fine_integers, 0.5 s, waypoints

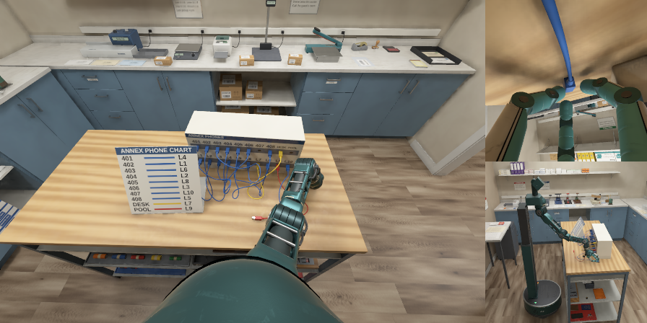R 650 -318 26, 71 -23 -67, 67 51 53, 21, tips 0 -10 153, 26 15 152, -14 8 152. Base. Head 0 50. Camera 107 0 758, 64 0 -77, 0 -100 0
64993,-31775,2613,12277,19650,2502,2080,0,-1021,15268,2596,1499,15242,-1378,796,15247,0,0,0,-11,8721

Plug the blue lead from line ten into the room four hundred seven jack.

65438,-31078,3103,12274,19650,2503,2057,0,-1013,15267,2604,1519,15270,-1385,771,15216,10,0,5,-11,8721
